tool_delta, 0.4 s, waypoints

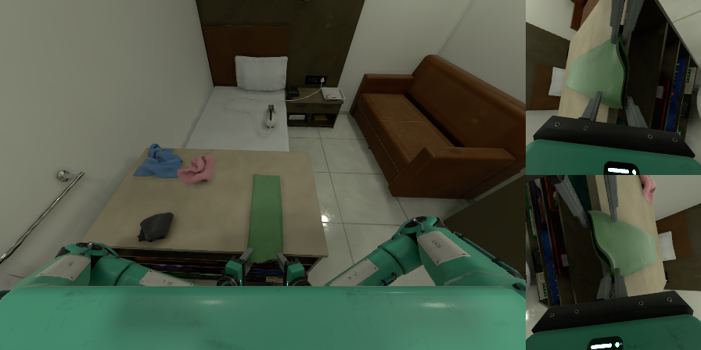R 63 689 180, -34 52 78, 3 -83 56, 5. L -49 700 185, 41 52 75, -2 83 -56, 44. Base. Head 0 50. Camera 1506, 0 77 64, 100 0 0

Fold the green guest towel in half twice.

R500501499500500499499 L504497491500500500488 B500500500 E500499
